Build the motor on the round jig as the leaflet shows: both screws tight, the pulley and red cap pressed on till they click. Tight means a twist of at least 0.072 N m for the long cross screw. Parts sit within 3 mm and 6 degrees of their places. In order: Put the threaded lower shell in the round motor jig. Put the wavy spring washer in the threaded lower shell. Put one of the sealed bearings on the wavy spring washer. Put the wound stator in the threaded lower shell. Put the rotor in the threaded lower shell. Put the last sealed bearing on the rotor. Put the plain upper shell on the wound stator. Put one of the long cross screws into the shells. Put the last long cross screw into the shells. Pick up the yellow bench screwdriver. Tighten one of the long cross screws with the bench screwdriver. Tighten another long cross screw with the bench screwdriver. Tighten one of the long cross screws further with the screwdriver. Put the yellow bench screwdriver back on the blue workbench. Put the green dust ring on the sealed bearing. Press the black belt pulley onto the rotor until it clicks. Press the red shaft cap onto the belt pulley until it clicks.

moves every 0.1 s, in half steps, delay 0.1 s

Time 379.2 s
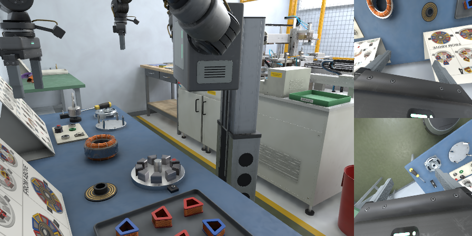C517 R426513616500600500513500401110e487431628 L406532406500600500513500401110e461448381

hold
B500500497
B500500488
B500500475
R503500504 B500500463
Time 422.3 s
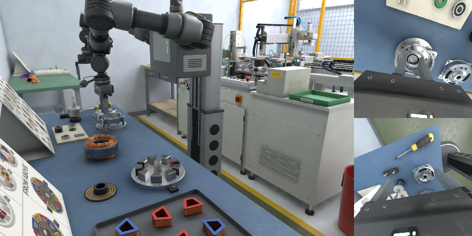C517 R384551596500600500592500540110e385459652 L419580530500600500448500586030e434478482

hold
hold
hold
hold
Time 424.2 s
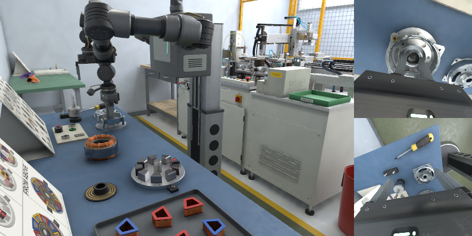C517 R384551596500600500592500540110e385459652 L422590533500600500448500586030e432486484

hold
hold
hold
hold
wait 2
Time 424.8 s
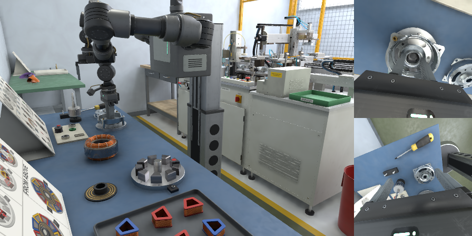C517 R384551596500600500592500540110e385459652 L422590533500600500448500586038e432486484

hold
L501474498
L497448496500498500506
L480436478500488500500
L462444456500478500500
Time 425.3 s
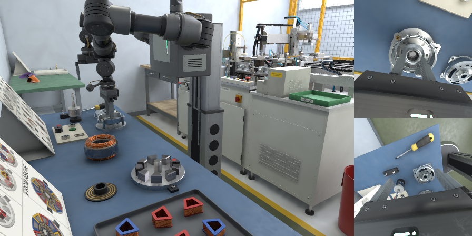C517 R384551596500600500592500540110e385459652 L421584533500600500447500585039e433482483

L444468435500466500500
L434492423500460500500e517494462
L428508418500458500500
L426512417500458500500
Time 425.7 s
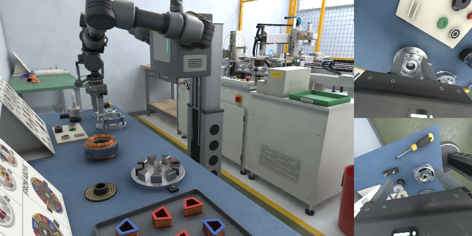C517 R384551596500600500592500540110e385460653 L408579517500600500426500568044e437478474

L427516419500458500500
L430522421500458500500
L432526422500460500500
L435528426497462501500
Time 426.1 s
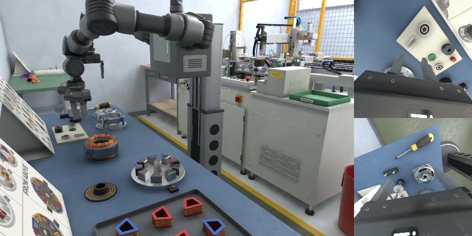C517 R384551596500600500592500540110e385460653 L395582504501600501412500547044e438482471

L444526438497468501500
L462522456499476502500
L481514476
L493506492499496502500
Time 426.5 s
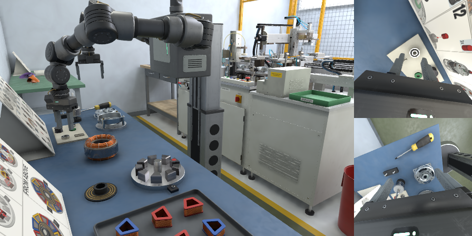C517 R384551596500600500592500540110e385460653 L385587492501600500404501528044e437489472

L498500499
hold
hold
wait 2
L500516500
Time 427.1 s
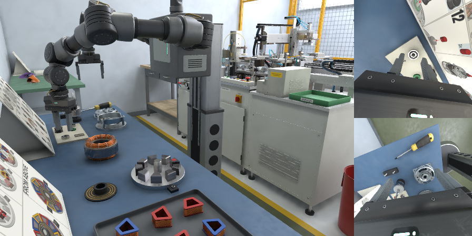C517 R384551596500600500592500540110e385460653 L385587492500600500404500528044e436489472

L499530502
L498538504
L498534504e494518511
L499522502
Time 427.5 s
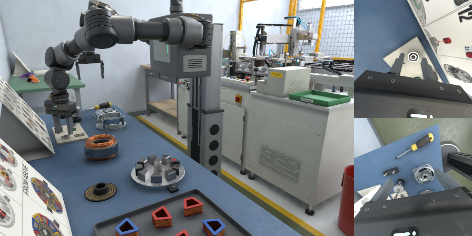C517 R384551596500600500592500540110e385460653 L385592492500600500404500528044e436493473

hold
hold
hold
L500500500500500500460
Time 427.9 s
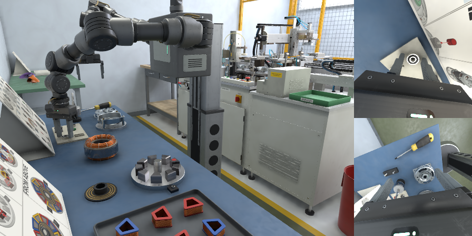C517 R384551596500600500592500540110e385459652 L385595492500600500404500528044e435494474

L500500500500500500460
L500500500500500500460
hold
L502498501500500500469
hold
